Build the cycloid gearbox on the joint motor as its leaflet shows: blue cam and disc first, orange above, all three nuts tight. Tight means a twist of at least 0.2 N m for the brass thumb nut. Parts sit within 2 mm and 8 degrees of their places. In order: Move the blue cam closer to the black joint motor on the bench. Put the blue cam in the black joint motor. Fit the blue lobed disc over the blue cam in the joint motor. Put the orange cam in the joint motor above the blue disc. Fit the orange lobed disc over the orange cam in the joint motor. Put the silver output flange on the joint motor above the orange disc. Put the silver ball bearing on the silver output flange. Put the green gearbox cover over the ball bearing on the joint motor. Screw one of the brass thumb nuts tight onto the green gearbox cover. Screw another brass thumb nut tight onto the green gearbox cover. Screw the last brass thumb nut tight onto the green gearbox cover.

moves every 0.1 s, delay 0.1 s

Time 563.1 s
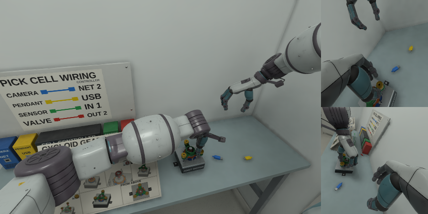C534 R598615418500600500406500533060t521518653i534598654m509598654e628497322 L549649384500600500461500408033t521470653i534416655m509416654e435593308

Lt499497500
hold
L499500498
L493500483
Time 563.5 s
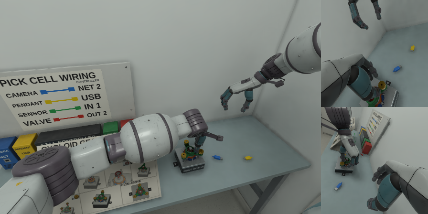C534 R597616418500600500406500533060t521518653i534598654m509598654e627497322 L548649384500600500461500408032t521468654i534416655m509416654e434593308

L489501469t499498499
L500501472t500500499
L515502485t501501500
L526503486i500509498
